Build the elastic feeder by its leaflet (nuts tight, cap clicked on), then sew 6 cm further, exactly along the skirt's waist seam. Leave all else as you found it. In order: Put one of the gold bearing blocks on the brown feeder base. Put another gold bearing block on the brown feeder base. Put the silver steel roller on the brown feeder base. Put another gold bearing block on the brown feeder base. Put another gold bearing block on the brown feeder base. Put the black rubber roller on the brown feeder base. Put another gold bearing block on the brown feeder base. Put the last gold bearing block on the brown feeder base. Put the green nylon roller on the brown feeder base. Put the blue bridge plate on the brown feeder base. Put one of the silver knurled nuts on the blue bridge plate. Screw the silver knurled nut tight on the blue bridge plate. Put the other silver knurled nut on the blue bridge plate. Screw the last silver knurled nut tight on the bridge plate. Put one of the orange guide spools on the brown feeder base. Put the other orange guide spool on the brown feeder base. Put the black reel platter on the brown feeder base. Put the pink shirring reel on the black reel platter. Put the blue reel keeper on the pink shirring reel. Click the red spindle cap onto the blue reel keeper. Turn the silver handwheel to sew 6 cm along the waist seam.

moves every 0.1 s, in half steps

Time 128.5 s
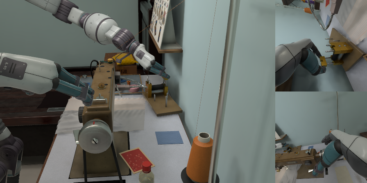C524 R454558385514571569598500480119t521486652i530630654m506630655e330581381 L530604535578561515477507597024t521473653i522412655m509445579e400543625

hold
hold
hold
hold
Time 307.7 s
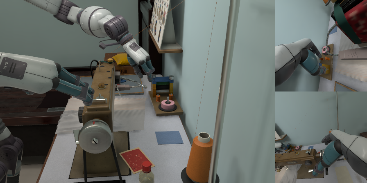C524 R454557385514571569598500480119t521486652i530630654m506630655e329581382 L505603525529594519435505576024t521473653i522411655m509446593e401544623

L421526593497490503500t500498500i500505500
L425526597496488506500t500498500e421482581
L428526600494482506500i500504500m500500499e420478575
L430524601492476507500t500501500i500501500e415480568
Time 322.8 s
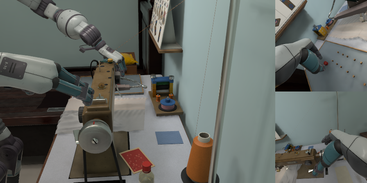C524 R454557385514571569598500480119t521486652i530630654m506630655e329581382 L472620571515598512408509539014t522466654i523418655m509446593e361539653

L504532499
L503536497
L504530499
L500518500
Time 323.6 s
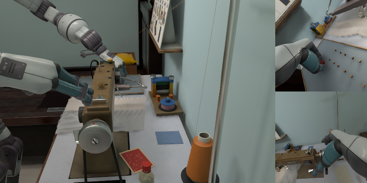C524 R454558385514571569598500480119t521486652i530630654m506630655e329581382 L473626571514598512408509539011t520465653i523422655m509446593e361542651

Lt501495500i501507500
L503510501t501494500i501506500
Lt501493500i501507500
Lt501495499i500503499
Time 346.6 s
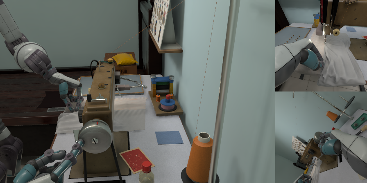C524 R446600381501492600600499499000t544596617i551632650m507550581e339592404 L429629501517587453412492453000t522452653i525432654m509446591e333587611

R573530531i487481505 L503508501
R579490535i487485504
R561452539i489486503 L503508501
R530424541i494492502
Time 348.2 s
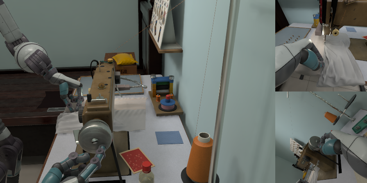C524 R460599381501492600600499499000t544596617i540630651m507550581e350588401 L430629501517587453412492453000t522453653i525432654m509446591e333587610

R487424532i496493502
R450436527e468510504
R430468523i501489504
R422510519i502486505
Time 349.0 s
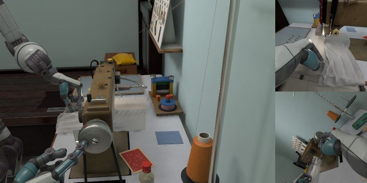C524 R446600382500493600600498500000t544596617i547641647m507550581e339592404 L430629501517587453412492453000t523453653i525432654m509446591e333587610

R573532531i493480507
R578490533i492481507
R559450533i492484506
R532424534i493488504
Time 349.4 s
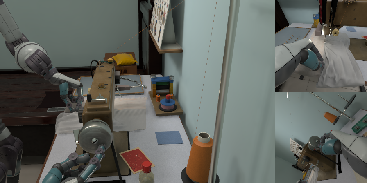C524 R460599381502492600600499498000t544596617i541629652m507550581e351588402 L430629501516587453412491453000t522453653i525432654m509446591e333587610

R490422533i493488503
R451436529i497488503 L501510504
R426470525i499488503 L499510504
R416510521i501486504
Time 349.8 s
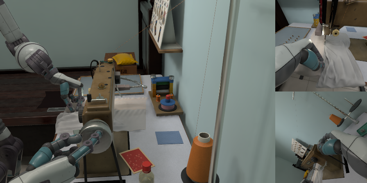C524 R453587382501494600600501499000t544596617i535640649m507550581e342591403 L430629501516587453412491453000t523454653i525433654m509446591e333587610

R435548521i501484505
R469574521i500480507
R511576522i499479507
R549564526i496479507 L501510504
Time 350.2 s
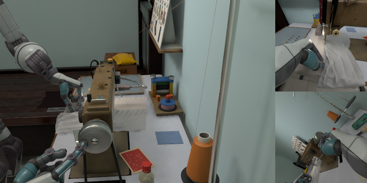C524 R446600382500493600600498499000t544596617i545638649m507550581e339591404 L430629501517587453412492453000t523454653i525432654m509446591e333587610

R569528530i494480506
R576488532
R559452533
R530424534i494489502
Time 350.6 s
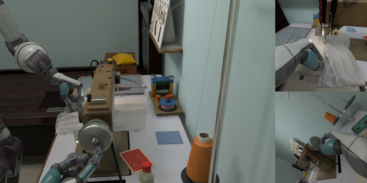C524 R459599381501492600600499499000t544596617i538624653m507550581e350588401 L430629501517587453412492453000t523454653i525433654m509446591e333587610

R490422535i497495501 L501510504
R451434531i500495501
R429470528i503493502
R423512521i505489504
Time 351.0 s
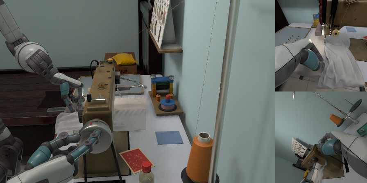C524 R453587382501495600600501499000t544596617i535640648m507550581e342591403 L431629501516587453412491453000t523455653i525433654m509446591e333587610

R439554518
R468582517i501483506
R509582520i497482507 L501508502
R546566525i495482507
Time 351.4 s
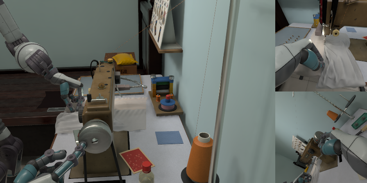C524 R446600382500493600600498500000t544596617i547639648m507550581e339591404 L430629501517587453412491453000t523454653i525433654m509446591e333587610

R571528529i494481506
R580488532i493485505
R562448534i492488503 L501508504
R532422534i493491502e527490498
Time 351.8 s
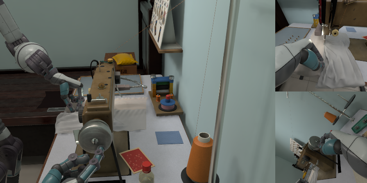C524 R460599381501492600600499499000t544596617i540628652m507550581e351588401 L430629500516587453412491453000t522453653i525432654m509446591e333587610

R489426531i495492502
R450446527i498494502
R445472525i499491503
R468488523i500486505
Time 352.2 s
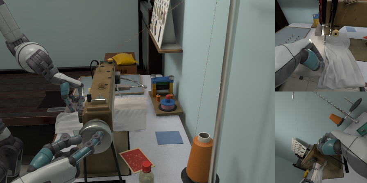C524 R454588382501494600600501499000t544596617i535641647m507550581e344590403 L431629501516587453412491453000t523454653i525433654m509446591e333587610

L499508504
Ri501482506
Ri501481507
Ri501480507 L499508504
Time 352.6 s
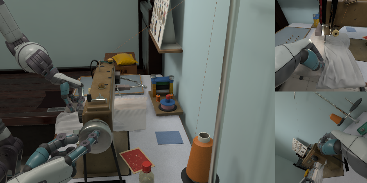C524 R453588382500494600600500500000t544596617i536641648m507550581e343591404 L431629501516587453412491453000t523454653i525433654m509446591e333587610

Ri502479507
R478506522i502478507
R450520521i502478507
R446544520i502476507 L499508504
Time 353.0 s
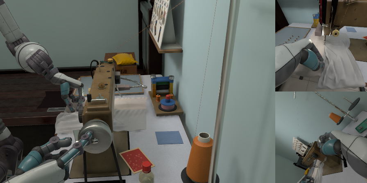C524 R447591382500494600600500500000t544596617i543641648m507550581e340591404 L431629501516587453412491453000t523454653i525433654m509446591e333587610

R466568520
R506572523i496475507 L501508502
R547562527i494475507
R571530531i491478506
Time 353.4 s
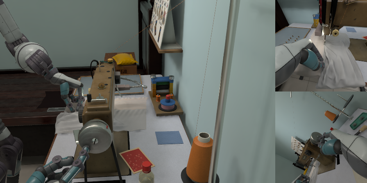C524 R451604381501492600600498499000t544596617i549628651m507550581e343591404 L431629501517587453412492453000t522454653i525432654m509446591e333587610

R581492534i489483505
R561454539i489487503
R528426541
R488420540i496497501
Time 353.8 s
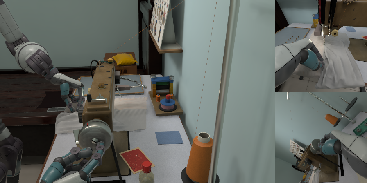C524 R461594380502493600600501498000t544596617i534622653m507550581e351588402 L431629500516587453412491453000t522454653i525433654m509446591e334587610

R451430535i500497501
R428468532i503497501
R420512526i505493502
R438550523i504488504 L499508504
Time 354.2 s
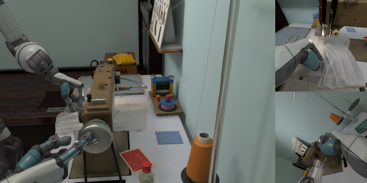C524 R447591382501494600600501499000t544596617i540642647m507550581e339592404 L431629501516587453412491453000t523454653i525433654m509446591e333587610

R470576523i501484506
R512580523
R549568526i494482507
R573528529i493482507
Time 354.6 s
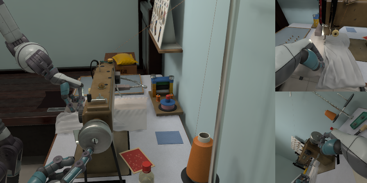C524 R451604382500492600600498499000t544596617i546636650m507550581e343590404 L431629501517587453412492453000t523454653i525432654m509446591e334587610

R578486531i492484505
R559450531 L501508504
R528424533i493489503
R485422532i495492502
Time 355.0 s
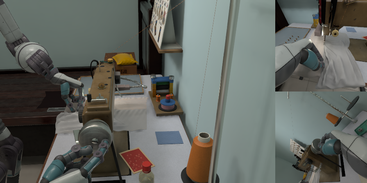C524 R461593382501493600600500499000t544596617i535632651m507550581e351588402 L431629500516587453412491453000t522454653i525433654m509446591e334587610

R446436528i499493502
R426470525i500491503e454514509 L499510504
R421510522i501485505
R439550518i501482506
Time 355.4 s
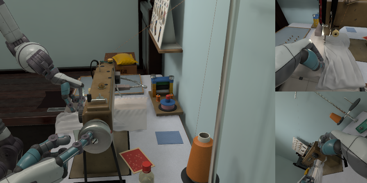C524 R447590382501494600600500500000t544596617i538645646m507550581e340592405 L431629501516587453412491453000t523455653i525433654m509446591e334587610

R468576519i501480507
R509578520i499480507
R548564524i496480507 L501508502
R572528527i494480507
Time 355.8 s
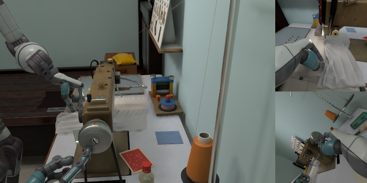C524 R451604381500492600600498500000t544596617i545635649m507550581e343591404 L431629501517587453412492453000t523454653i525432654m509446591e334587610

R579490529i494482506
R561454530i494486504
R528426535i494489503 L501508504
R488420533i496490502
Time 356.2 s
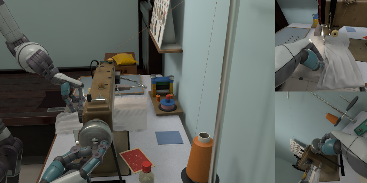C524 R460593381501493600600500499000t544596617i535631652m507550581e351588402 L431629500516587453412491453000t522454653i525433654m509446591e334588610

R449432532i500491502 L500508506
R427470526i501491503
R418510521i503485505
R437548519
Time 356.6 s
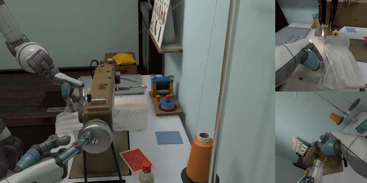C524 R447590382501494600600500499000t544596617i540643647m507550581e339592405 L432629501516587453412491453000t523454653i525433654m509446591e334587610

R470576518i500480507
R511578522i497480507 L501508502
R548566524i494479507
R570530527i493480507
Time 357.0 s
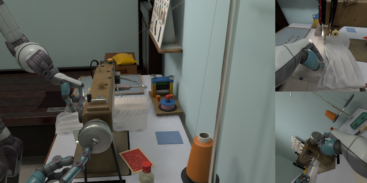C524 R451604381500492600600498499000t544596617i546634650m507550581e343591404 L431629501517587453412492453000t523454653i525432654m509446591e334588610

R579490529i492483505
R561452532 L501510504
R530424534i493489503
R490420535i496491502
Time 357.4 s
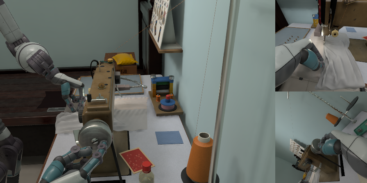C524 R461593381501493600600500499000t544596617i535629652m507550581e351588402 L432629500516587453412491453000t523454653i525433654m509446591e334588610

R452434535i499492502
R425472529i502491502e456516513 L499508504
R415512524i504487504
R435548521
